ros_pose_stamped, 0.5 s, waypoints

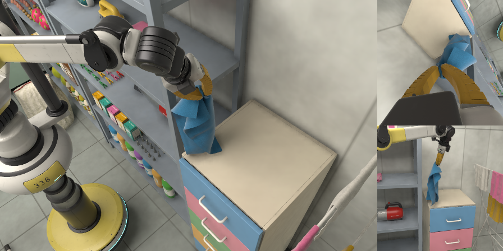R 576 468 1343, -8 50 -86, -49 -77 -40, 5. Camera 1016 84 1927, -51 37 -78, 67 74 -8
pose: {position: {x: 0.5757, y: 0.4683, z: 1.3429}, orientation: {x: -0.935, y: 0.237, z: 0.105, w: 0.242}}
gripper: {position: 0.0052}

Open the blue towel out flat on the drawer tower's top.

pose: {position: {x: 0.5795, y: 0.4681, z: 1.3372}, orientation: {x: -0.935, y: 0.240, z: 0.100, w: 0.241}}
gripper: {position: 0.0062}
